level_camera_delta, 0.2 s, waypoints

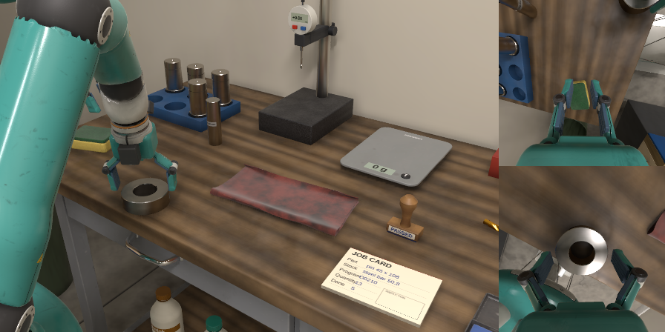R -211 503 833, 1 98 18, 100 0 -6, 96. L -323 398 1013, 27 96 7, -52 21 -83, 30. Camera 1437, -1 49 87, 100 3 0

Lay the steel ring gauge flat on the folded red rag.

R500516501500499501500 L501501500499500499500
